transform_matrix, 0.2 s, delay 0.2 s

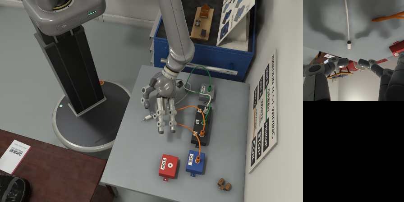R 572 70 68, 5 -59 -81, 98 -13 15, 26, tips 0 -26 158, 30 125 157, 0 23 160, -30 124 157. Base. Camera 1028 -248 976, -45 32 -83, 61 79 -2
matrix: 0.187 0.981 0.046 0.572 0.801 -0.126 -0.585 0.070 -0.568 0.146 -0.810 0.068; gripper: 0.026; thumb: 0.000 -0.026 0.158; index: 0.030 0.125 0.157; middle: 0.000 0.023 0.160; ring: -0.030 0.124 0.157
base: 0.000 0.000 0.000

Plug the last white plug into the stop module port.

matrix: 0.194 0.980 0.040 0.567 0.799 -0.134 -0.586 0.071 -0.568 0.146 -0.810 0.037; gripper: 0.025; middle: 0.000 0.024 0.160; ring: -0.030 0.125 0.157
